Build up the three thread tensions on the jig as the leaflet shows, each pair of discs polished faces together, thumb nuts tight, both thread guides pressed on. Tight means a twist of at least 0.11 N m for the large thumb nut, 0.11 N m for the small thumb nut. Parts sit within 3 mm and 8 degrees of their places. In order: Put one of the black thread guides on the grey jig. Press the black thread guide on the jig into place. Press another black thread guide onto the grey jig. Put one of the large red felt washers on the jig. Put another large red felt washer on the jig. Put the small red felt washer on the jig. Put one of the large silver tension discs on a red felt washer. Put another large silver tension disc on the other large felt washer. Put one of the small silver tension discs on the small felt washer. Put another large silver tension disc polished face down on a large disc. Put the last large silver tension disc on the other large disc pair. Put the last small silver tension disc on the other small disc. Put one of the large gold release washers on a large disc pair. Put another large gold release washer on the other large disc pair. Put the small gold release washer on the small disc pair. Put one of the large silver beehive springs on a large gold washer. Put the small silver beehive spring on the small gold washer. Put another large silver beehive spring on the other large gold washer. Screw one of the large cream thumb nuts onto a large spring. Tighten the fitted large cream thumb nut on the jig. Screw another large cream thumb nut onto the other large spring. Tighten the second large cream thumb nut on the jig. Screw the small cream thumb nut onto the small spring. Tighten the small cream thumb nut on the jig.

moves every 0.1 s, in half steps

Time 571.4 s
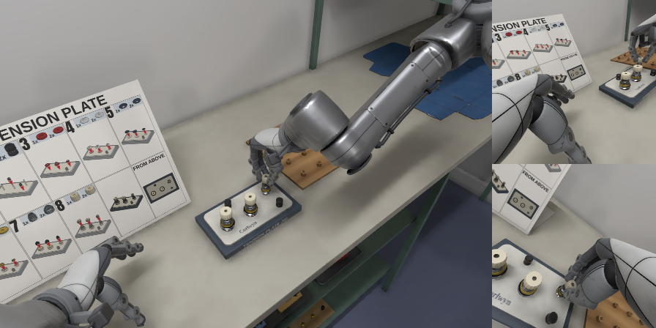C543 R503633381500600500447500585010t516536634i526562635m507562635r489546562e597555393 L445634320537589526531515406104t509510633i525388635m506387635r489387631e405571204

R502496499502556499500t498507498m500498499
R500496498502554499500t498507498
R500496498500554498500t498507498
R502498499500554498500t498507498e434496499
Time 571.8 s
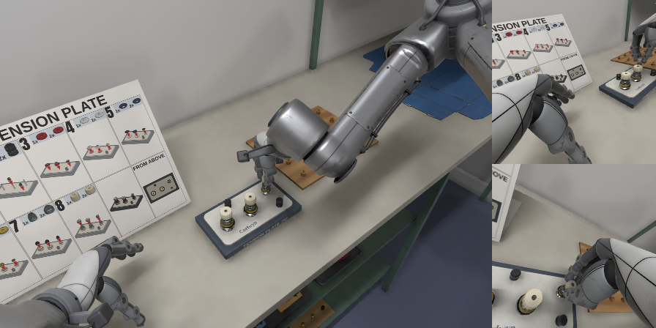C543 R503633381500600500483500599010t516536634i526562635m507563635r489546562e586556394 L445634320537589526531515406104t509510633i525388635m506387635r489387631e405572204

R502498499500554498500t498507498e433484495
R502498499502546499500t498508498
R502498499500534498500t498507498
R502498499500520498500t498507498
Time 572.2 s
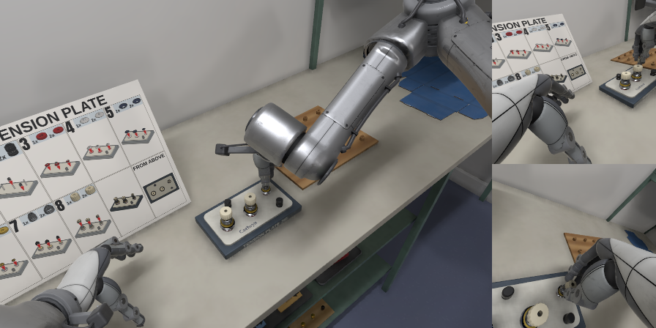C543 R503633381500600500513500599010t516536634i526562635m507563635r489546562e576554393 L445634320538589526531515406104t509510633i525388635m506387635r489387631e405571204

Rt498507498
Rt498507498
Rt498507498
Rt498507498
Rt499503499i499498499m500499499
Rt500499500i500501500m500501500
hold
Rt500499500i500501500m500501500
Rt500499500i500501500m500501500
Rt500498500i500502500m500502500
